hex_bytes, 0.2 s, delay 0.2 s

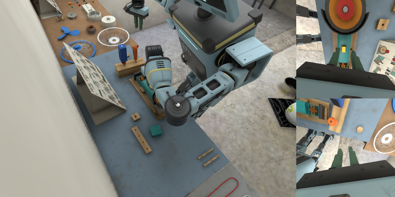R -41 592 976, 0 100 0, -85 0 53, 20. L 40 731 646, 0 100 0, -93 0 -37, 34. Base. Camera 861, 2 81 59, 100 -3 0

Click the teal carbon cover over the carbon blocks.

800800800800800800D138F382778F8177F39D9950800800800
